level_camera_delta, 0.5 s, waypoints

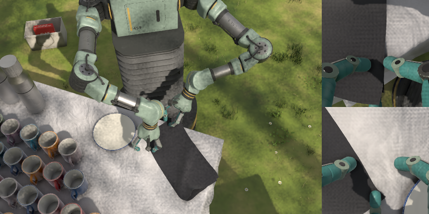R -124 1259 648, -18 98 -10, -85 -10 51, 60, tips 0 -38 147, 33 19 147, -33 19 147. L -20 1269 769, -52 76 -39, -82 -32 47, 20, tips 0 21 145, 14 -8 144, -14 -8 143. Camera 1278, -4 83 56, 100 5 0

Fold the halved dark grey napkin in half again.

R499502499499500500501t500500500i500500500m500501501 L505498503500500500480t500490498i492505497m509505497
